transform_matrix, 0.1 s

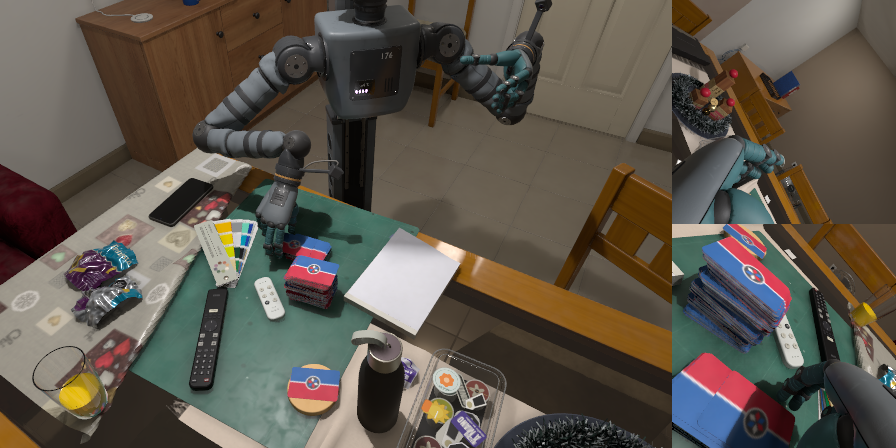R 349 -278 33, -3 -6 -100, 82 -57 1, 65, tips 15 7 124, 24 87 126, 6 86 125, -10 40 66, -22 39 59. L 365 130 392, 15 -99 6, -99 -14 10, 96, tips 15 12 123, 21 -106 124, 4 -106 125, -13 -107 122, -28 -104 102. Camera 1088 -322 789, -70 16 -70, 23 97 -1
right matrix: 0.573 0.819 -0.035 0.349 0.816 -0.574 -0.059 -0.278 -0.068 0.006 -0.998 0.033; gripper: 0.065; thumb: 0.015 0.007 0.124; index: 0.024 0.087 0.126; middle: 0.006 0.086 0.125; ring: -0.010 0.040 0.066; little: -0.022 0.039 0.059
left matrix: 0.087 -0.985 0.148 0.365 0.077 -0.142 -0.987 0.130 0.993 0.097 0.064 0.392; gripper: 0.096; thumb: 0.015 0.012 0.123; index: 0.021 -0.106 0.124; middle: 0.004 -0.106 0.125; ring: -0.013 -0.107 0.122; little: -0.028 -0.104 0.102

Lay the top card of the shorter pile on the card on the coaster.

right matrix: 0.573 0.819 -0.041 0.350 0.817 -0.575 -0.057 -0.278 -0.070 -0.001 -0.998 0.032; little: -0.021 0.039 0.059
left matrix: 0.086 -0.985 0.148 0.365 0.077 -0.142 -0.987 0.130 0.993 0.096 0.064 0.392
